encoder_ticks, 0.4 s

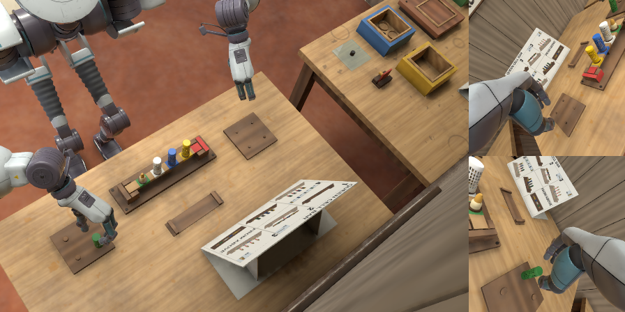R joints 133 63 -87 124 64 -66 27, 722 -220 118, 23 -21 -95, 82 57 7, 42, tips 21 27 153, 30 89 155, 6 89 154. L joints 149 91 -88 135 79 -75 20, 567 391 190, 15 21 -96, -93 37 -7, 32, tips 21 -32 153, 30 -84 154, 6 -84 154. Torso joints 280. Base. Camera 1194 -290 1449, -31 36 -88, 57 81 14
3556,2768,1063,3459,2771,1292,2352,42,21,27,153,30,89,155,6,89,154,3748,3082,1044,3590,2949,1194,2281,32,21,-32,153,30,-84,154,6,-84,154,280,0,0,2048

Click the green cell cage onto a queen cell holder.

3528,2771,1056,3464,2739,1308,2363,43,21,26,153,30,90,155,6,89,154,3747,3082,1043,3590,2949,1194,2281,32,21,-31,153,30,-84,154,6,-84,154,280,0,0,2048
